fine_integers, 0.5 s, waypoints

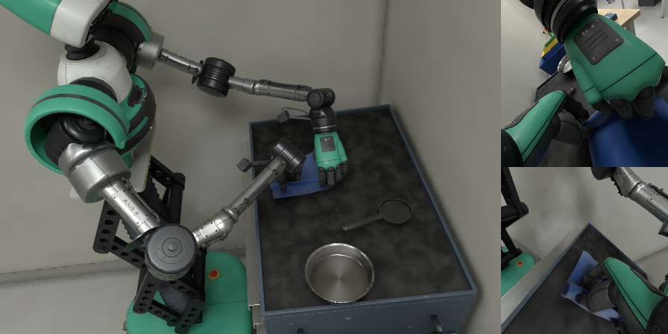R 411 -88 42, 0 0 -100, -3 100 0, 6, tips 14 32 125, 22 52 126, 4 52 126, -13 48 122, -28 49 109. L 521 -94 38, -1 1 -100, -4 100 1, 5, tips 15 -34 125, 21 -54 126, 4 -54 126, -13 -47 122, -28 -49 109. Camera 398 -898 889, -6 72 -69, 99 -4 -13
41050,-8778,4168,-536,31375,-14,551,1443,3191,12543,2154,5237,12603,423,5247,12594,-1254,4797,12244,-2795,4889,10932,52073,-9373,3844,584,-31350,-214,529,1503,-3351,12512,2090,-5396,12606,417,-5366,12622,-1300,-4671,12189,-2775,-4894,10929

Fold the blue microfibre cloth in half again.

41028,-8733,4195,-532,31372,-37,0,1627,5171,11943,2022,4297,12207,457,4695,12330,-1293,4641,12124,-2786,4885,10932,52154,-9228,4307,595,-31352,-180,3649,1502,-1617,12504,2094,-7450,12662,397,-7800,12650,-1413,-7657,12348,-2967,-7689,11159
